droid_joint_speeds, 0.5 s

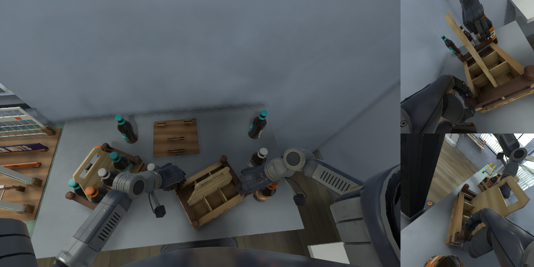R joints 93 53 -132 95 85 -54 -89, 256 -200 122, 0 -1 -100, -9 100 -1, 18, tips 15 28 124, 23 63 125, 6 60 125, -10 43 56, -22 42 51. L joints -59 -23 29 98 35 -47 -41, 307 66 110, 0 0 -100, -53 85 0, 20, tips 15 -27 124, 24 -62 126, 6 -62 125, -10 -43 56, -22 -42 51. Torso joints 830. Base. Head -6 60. Camera 98 -7 854, 49 -5 -87, -10 -99 0

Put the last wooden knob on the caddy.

[0.00, -0.01, -0.01, -0.02, 0.00, 0.01, -0.02, 0.96, 0.000, 0.000, 0.000, 0.000, 0.000, 0.000, 0.000, 0.000, 0.000, 0.000, 0.000, 0.000, 0.000, 0.000, 0.000, 0.00, 0.00, 0.00, 0.00, 0.00, 0.00, 0.00, 0.95, -0.003, 0.000, 0.000, 0.000, 0.000, 0.000, 0.000, 0.000, 0.000, 0.000, 0.000, 0.000, 0.000, 0.000, 0.000, 0.000, 0.000, 0.000, 0.000, 0.00, 0.00]
